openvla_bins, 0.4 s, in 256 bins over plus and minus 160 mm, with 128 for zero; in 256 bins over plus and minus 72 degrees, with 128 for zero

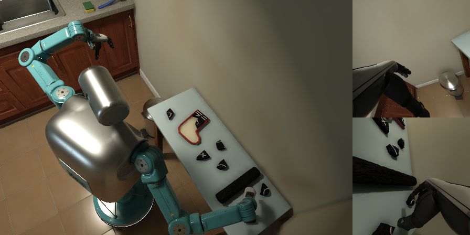R 371 414 1140, 33 59 73, 32 -80 51, 45, tips 15 6 124, 15 87 126, 6 44 74. L -400 -366 1273, -6 51 86, -58 68 -45, 96, tips 15 12 123, 21 -106 124, 4 -106 125. Base. Camera 2055, 6 -51 -86

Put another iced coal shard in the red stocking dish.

128 128 128 128 128 128 119 128 128 128 128 128 128 128 128 128 128 128 128 128 128 128 255 128 128 128 128 128 128 128 128 128 91 87 128
